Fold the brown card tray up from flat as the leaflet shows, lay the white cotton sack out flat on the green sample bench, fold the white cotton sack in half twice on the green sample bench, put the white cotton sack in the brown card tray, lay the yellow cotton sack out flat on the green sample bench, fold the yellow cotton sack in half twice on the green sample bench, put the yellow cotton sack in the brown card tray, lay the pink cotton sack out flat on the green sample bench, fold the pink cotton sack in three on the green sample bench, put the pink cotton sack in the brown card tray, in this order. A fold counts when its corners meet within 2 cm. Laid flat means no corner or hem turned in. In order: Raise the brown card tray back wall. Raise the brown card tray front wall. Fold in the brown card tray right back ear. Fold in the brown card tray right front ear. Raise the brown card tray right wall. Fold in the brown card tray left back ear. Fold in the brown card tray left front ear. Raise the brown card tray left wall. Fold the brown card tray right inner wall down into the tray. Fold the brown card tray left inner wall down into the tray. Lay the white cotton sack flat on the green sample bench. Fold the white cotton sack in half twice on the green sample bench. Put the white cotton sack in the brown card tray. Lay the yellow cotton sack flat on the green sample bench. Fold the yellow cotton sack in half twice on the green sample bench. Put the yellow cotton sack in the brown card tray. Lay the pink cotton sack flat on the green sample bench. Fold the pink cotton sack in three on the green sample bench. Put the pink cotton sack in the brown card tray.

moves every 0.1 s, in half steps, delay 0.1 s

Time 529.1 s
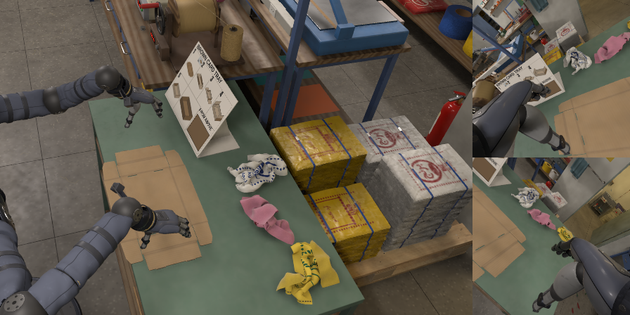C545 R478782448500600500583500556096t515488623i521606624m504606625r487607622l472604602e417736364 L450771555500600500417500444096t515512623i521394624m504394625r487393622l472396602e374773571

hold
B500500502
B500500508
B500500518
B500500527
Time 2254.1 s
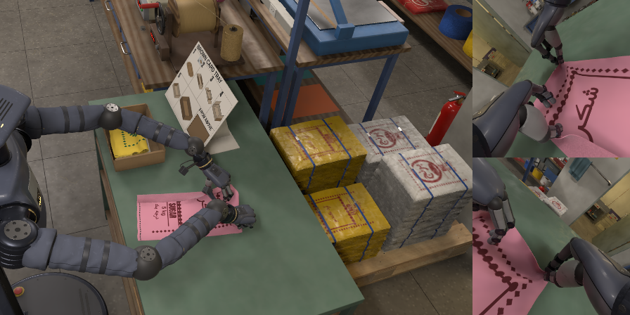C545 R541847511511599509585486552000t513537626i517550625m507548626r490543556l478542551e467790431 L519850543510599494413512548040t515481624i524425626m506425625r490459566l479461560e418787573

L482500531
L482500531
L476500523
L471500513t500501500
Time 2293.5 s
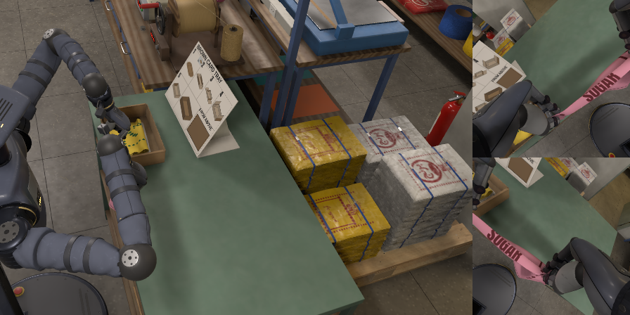C545 R443784489466594490582534546000t514534624i522547624m503547625r490543556l478542551e466753410 L425784536468593485409465479000t514466625i524452625m505453625r490457556l478458551e372738605

R444508479493500517500e498494496 L444508479494500519500
R461506484496498513500 L461506484496500513500
R475504490496498509500 L477504489496500509500
R489504497498500505500 L490502494
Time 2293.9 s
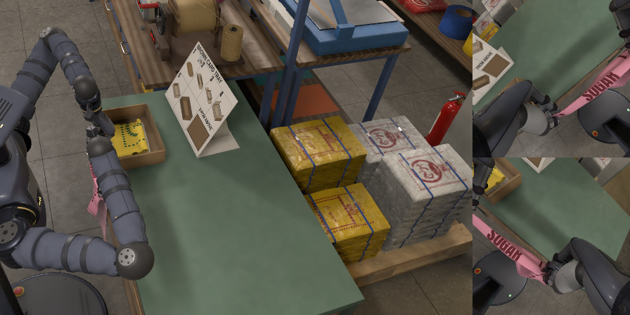C545 R430785485456588486577546544000t514534624i522547624m503547625r490543556l478542551e465751409 L412785532457588481414453481000t515466625i524452625m505452625r490457556l478458551e370737606

R497502499
hold
L500500500
R500500500
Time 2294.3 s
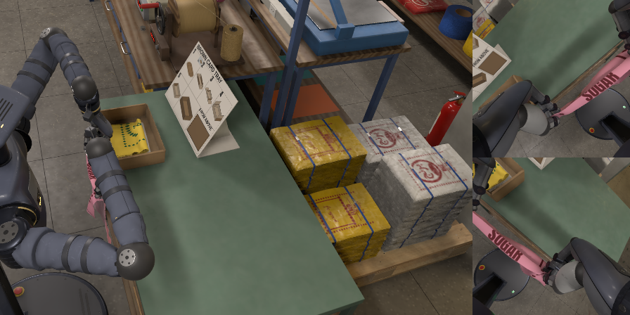C545 R429786484454587485576548544000t514534624i522547624m503547625r490543556l478542551e465751409 L411785531455587480415451481000t515466625i524452625m505452625r490457556l478458551e370738606

R500508500 L498508501
R500524500498500501500 L498524501
R500544500497500504500 L500542500499500503500
R500562500498500505500 L501560502498500505500
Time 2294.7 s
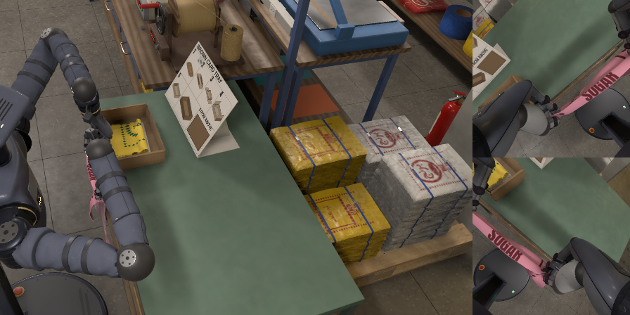C545 R429788484453587485576548544000t514534624i522547624m503547625r490543556l478542551e465752409 L411787531455587480415451481000t515466625i524452625m505452625r490457556l478458551e370739606

R502572499498500505500 L503572501498500505500
R502574499 L500576500498500505500
R503572501499500503500 L501574502e512526505
R505570502 L506570504498500501500
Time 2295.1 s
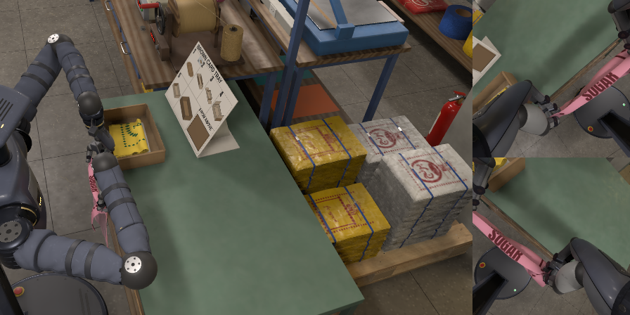C545 R429803484450585483574552543000t514534624i522547624m503547625r490543556l478542551e467762408 L411802531451585479417447482000t515466625i524452625m505452625r490457556l478458551e374745608

R519562506501500497500 L517562507500500496500
R536552513503500489500 L536552513505500488500
R549544518507500483500 L548544520507500483500
R553542520508500480500 L552540523506500481500
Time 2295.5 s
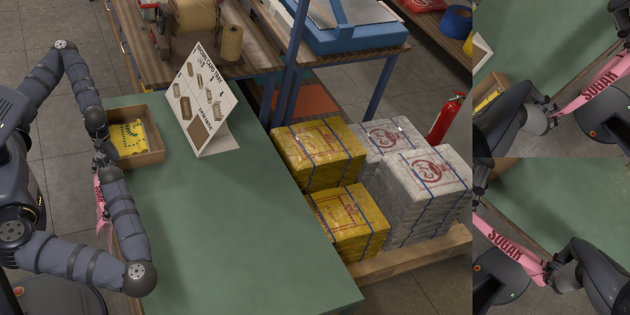C545 R433816486452586484575550543000t514534624i522547624m503547625r490543556l478542551e467770407 L415816533453586479415450482000t515466625i524452625m505452625r490457556l478458551e377751608

R555540519508500480500 L552540523508500480500
R554540522508500480500e499514498 L554540522508500480500
R558536522508500480500e499512498 L557536523508500480500
R561532523507500483500e500510500 L559532524508500480500
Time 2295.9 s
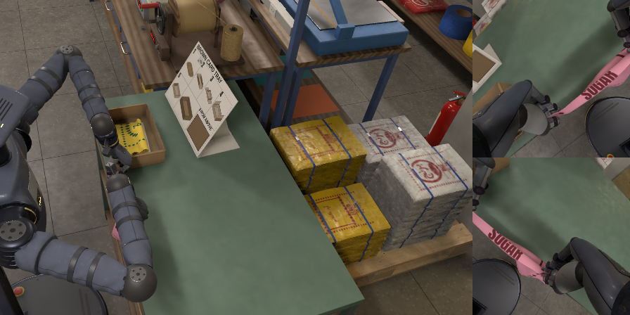C545 R445826490464593489581537546000t514534624i522547624m503547625r490543556l478542551e467774406 L427825537465592484409463480000t515466625i524452625m505452625r490457556l478458551e380756608

R563528522507500483500 L562528525507500483500
R564524524507502483500 L563526526505498484500e515508495
R564522524507502483500 L563524526505498484500e515508495
R565524525507500483500 L565522525507500483500
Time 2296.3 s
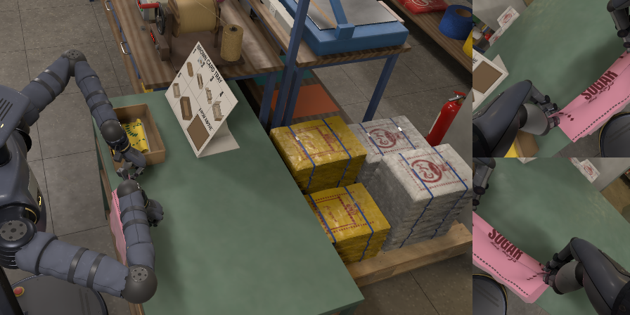C545 R459832495476597493585524547000t514534624i522547624m503547625r490543556l478542551e467776407 L441832542477597488406475478000t514466625i524452625m505452625r490457556l478458551e383759607

R565524525507500483500 L563524526507500483500
R565524525507500483500 L564524528507500483500
R565522523505500484500 L566522527507500483500
R566520525505500484500 L566520527507500483500e520516490
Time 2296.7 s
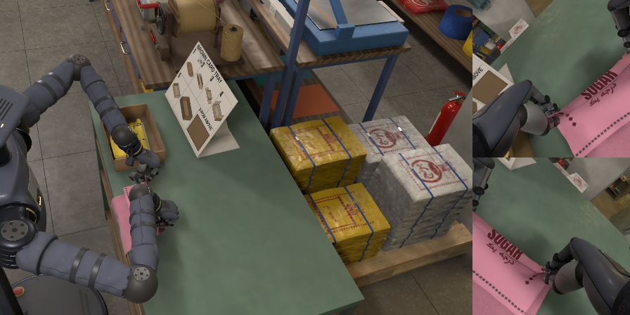C545 R473838501487599498587512548000t514534624i522547624m503547625r490543556l478542551e467780409 L455838548488599493403487478000t514466625i524452625m505452625r490457556l478458551e387763606

R566518525507500483500e502508517 L566518527505500484500e520512490
R566516525507502483500 L566514527505500484500e518512491
R567514526507502483500 L566514529505498484500
R567514526506500486500 L566516529507498483500
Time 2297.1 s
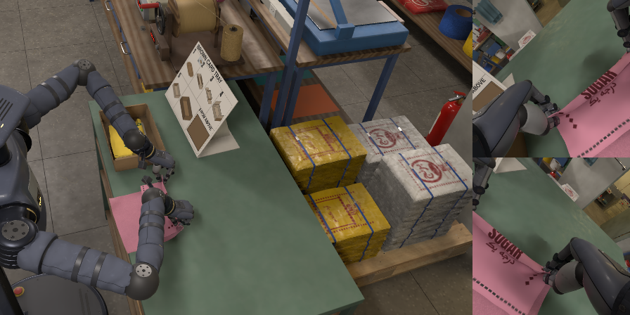C545 R488842506499600502587500548000t514534624i522547624m503547625r490543556l478542551e467782413 L469842553499600497403499478000t514466625i524452625m505453625r490457556l478458551e391766603

R568514524506500486500 L566516529507500483500
R568514524507500483500 L568514528505500484500
R564514524507500483500 L563514526505500484500e521518485
R556514521506500486500e500512522 L552514523506500486500
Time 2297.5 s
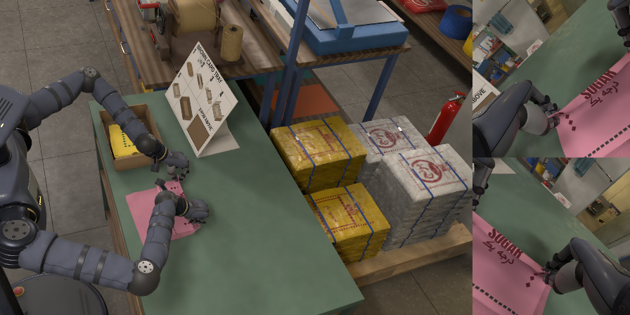C545 R502846512510599506587489549000t514534624i522547624m503547625r490543556l478542551e467786417 L484846559511599501403511478000t514466625i524452625m505453625r490457556l478458551e396772600

R543510514504502487500e499506516 L540508518506498486500
R527504509505502488500e498506510 L527506513503498489500
R513504504 L513504509501500493500
R507502501501500497500
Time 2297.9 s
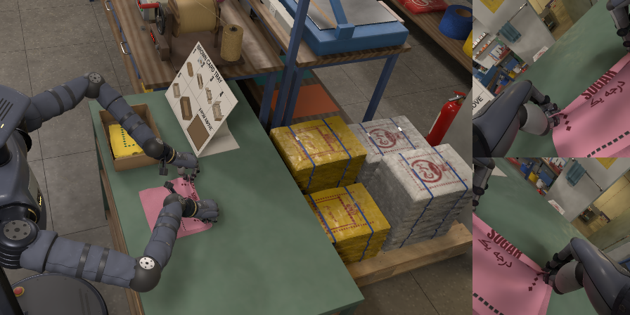C545 R511849516518598510585479548000t514534624i522547625m503547625r490543556l478542551e467788421 L493849563519598505404520478000t514466625i524452625m505453625r490457556l478458551e399775598

R504502500 L504500503
L501500502502498499500
L501500502
L501500502500500500500
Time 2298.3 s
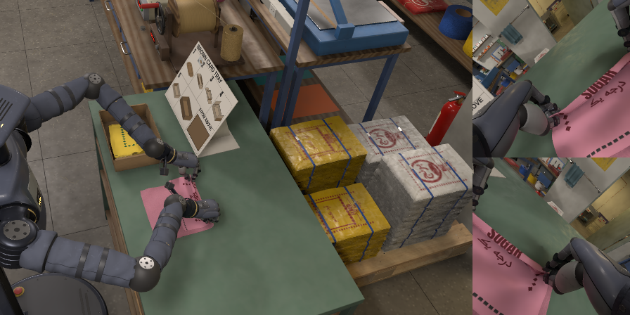C545 R512849516520598510585478548000t514534624i522547625m503547625r490543556l478542551e467789422 L494849563521598505405522478000t514466625i524452625m505453625r490457556l478458551e399775598

hold
Rt503521492i498491496m502492494 Lt503476491i496510496m500508495
Rt502509496i502504500m502503498r500499502l500500501 Lt502489496i499498500m501496499r500502502l500500501
Rt501492500i503518502m501520501r500499505l501498505 Lt501507499i502482501m500480500r500502506l500501503
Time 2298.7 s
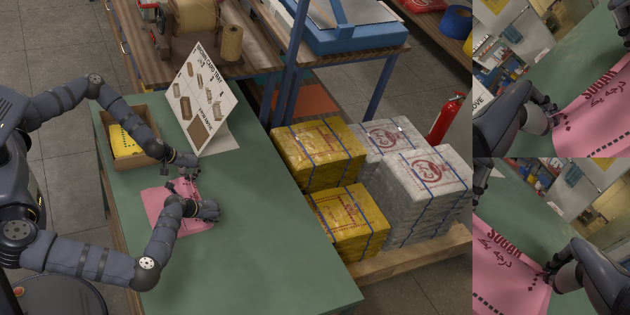C545 R512849516520598510585478548000t514534624i522547625m503547625r490543556l478542551e467789422 L494849563521598505405522478000t514466625i524452625m506453625r490457556l478458551e399775598

Rt500482501i502526501m502527501r500498505 Lt500516500i502475501m499474501l501502505
Rt499479502i500524500m501523501 Lt499520501i501476500m499476501r500501505l500501504
Rt500488501r500500502l500500502 L499500498t500512501i499485499m499488501r500500502
Rt500494500i500505499r500500502l500500502 Lt500506500m500496500r500500502l500500502
